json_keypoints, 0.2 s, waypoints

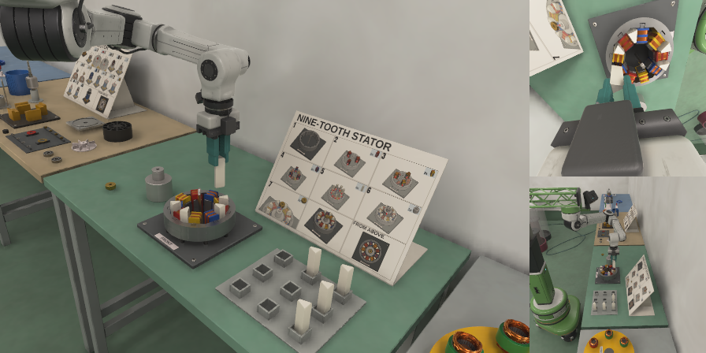R 648 -96 185, 0 0 -100, -100 8 0, 22. Base. Camera -1 -755 616, 70 55 -46, 64 -77 5
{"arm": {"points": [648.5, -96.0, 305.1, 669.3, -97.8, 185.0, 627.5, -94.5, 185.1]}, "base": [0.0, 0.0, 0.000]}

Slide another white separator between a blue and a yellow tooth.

{"arm": {"points": [650.5, -91.7, 285.7, 660.4, -92.1, 165.7, 640.5, -90.7, 165.7]}, "base": [0.0, 0.6, 0.000]}
